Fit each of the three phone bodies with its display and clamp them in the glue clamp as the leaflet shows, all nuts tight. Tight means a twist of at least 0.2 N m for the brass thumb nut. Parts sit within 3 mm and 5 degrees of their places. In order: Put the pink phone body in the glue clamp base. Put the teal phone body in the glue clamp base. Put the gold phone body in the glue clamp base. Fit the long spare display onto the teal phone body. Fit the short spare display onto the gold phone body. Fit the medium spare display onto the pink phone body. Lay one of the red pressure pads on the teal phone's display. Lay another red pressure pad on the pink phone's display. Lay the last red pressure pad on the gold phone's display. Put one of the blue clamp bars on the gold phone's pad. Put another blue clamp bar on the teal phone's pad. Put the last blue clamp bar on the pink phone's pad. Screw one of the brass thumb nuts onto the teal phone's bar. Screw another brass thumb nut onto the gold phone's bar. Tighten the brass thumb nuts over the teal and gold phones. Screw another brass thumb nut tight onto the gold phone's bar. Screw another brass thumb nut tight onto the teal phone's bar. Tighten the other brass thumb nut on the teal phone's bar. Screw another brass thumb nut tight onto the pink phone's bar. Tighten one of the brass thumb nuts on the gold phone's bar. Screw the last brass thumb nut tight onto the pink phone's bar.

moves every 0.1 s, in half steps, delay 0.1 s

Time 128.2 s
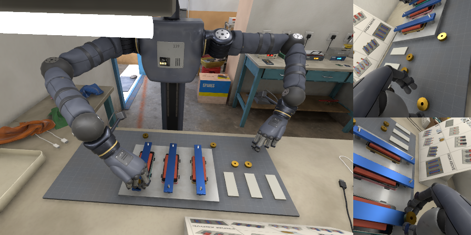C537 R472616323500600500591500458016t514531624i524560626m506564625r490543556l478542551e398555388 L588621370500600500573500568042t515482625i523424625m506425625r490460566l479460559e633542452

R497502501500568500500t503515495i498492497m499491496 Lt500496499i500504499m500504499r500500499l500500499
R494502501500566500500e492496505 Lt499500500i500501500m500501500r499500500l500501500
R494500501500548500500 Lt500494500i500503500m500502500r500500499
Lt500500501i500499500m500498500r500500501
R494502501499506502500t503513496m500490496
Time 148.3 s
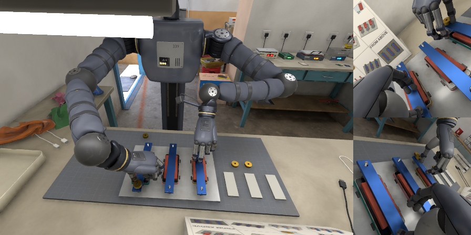C537 R479616328503600501589497546042t520518625i524575626m506574625r490540566l479539560e420561381 L522616352500600496515504599033t517474624i523426625m506426625r490460566l478461559e605568398

R465500495t497501500 L488500523t498507500
R463500472499500502500t500496500 L497502527t499509501
R476500452497500505500 L508502529t498511501
R492500457t501496501 L513502520t497512501
R501500479 L512504510t495511501
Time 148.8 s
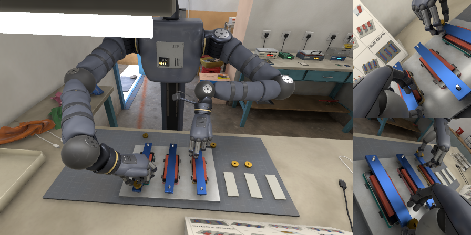C537 R472617324502600500589498546038t515521624i524575626m506574625r490540566l479539560e422560380 L519615357499600496515504599035t519476624i523426625m506426625r490460566l478461559e604570397

Rt500499500 Lt494508500
R498498499499500502500 Lt493504500
Lt494500500
R502500501t500505500i500493500m500495500 L506500502t496497500
R502500501500502500500 L515500502t497495499
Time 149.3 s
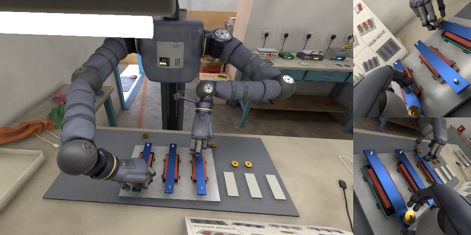C537 R472616321500600500589500546040t515519624i524575626m506574625r490540566l479539560e426559379 L521616359500600496514504599048t514489625i523426625m506426625r490460566l478461559e605570398

R502500501500504500500i500493499m500495500 L523498501t498494499
R500500500500504500500t500504500i500493499m500495500 L525498494t499493499
R500502500500506500500t500504500i500494500m500495500 L523500486t499492499
R500500500500508500500t500504500m500495500 L517500477t499492500
R500500500500510500500t500504500m500495500 L507500474t500491500
